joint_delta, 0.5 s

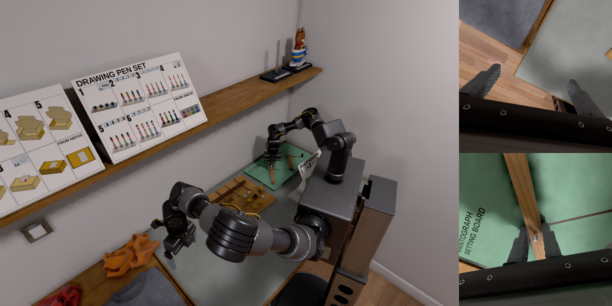R joints 95 60 -121 91 -63 2 3, 478 -503 40, 0 0 -100, -89 -47 0, 22. L joints -22 138 21 108 -65 38 136, 447 448 360, 0 0 -100, 0 -100 0, 110. Torso joints 725. Base. Camera 7 826 1201, 42 -69 -59, -87 -49 -4

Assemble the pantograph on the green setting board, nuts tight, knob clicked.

R507502502504492502501512 B500500500
